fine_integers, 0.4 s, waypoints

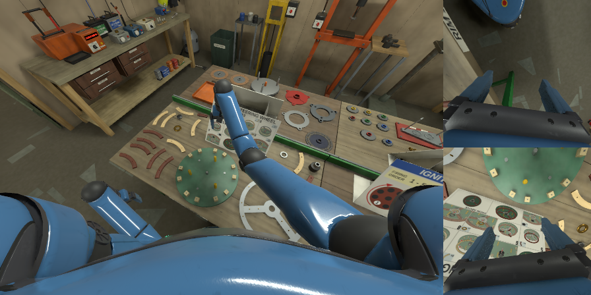R 637 -15 252, 0 0 -100, 0 100 0, 94. L 269 443 100, 0 0 -100, -50 86 0, 94. Base. Camera 99 0 848, 55 -1 -83, -2 -100 0
63653,-1539,25215,-1,31410,-18,9400,26897,44314,10046,8213,-30305,72,9400,0,0,0

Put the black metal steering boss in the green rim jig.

62829,-3561,16740,240,31449,-20,7500,26991,44232,10056,8211,-30298,54,9400,0,0,0
